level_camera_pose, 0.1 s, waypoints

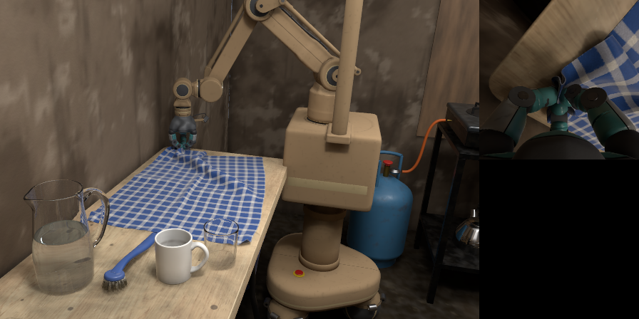R -193 557 1621, 0 100 -2, 8 -2 -100, 3, tips 0 -13 114, 10 6 113, -10 6 113. Camera 592, 1 35 94, 100 -4 0
R452639655500600498508498400003t500500500i500500500m500500500

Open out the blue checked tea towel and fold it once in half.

R453631652500600498508498400000t500508494i489494489m511494489
